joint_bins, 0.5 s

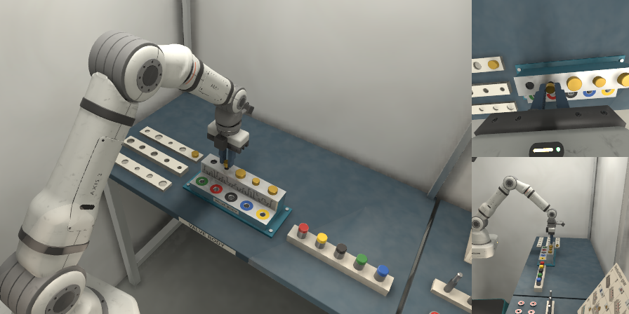R joints 9 35 96 0 48 0, 621 -87 110, 1 0 -100, -16 -99 0, 17. Torso joints 523. Base. Camera -104 -415 850, 68 28 -67, 42 -90 5

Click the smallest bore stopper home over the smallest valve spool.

128 130 129 128 125 128 0 128 128 128 128
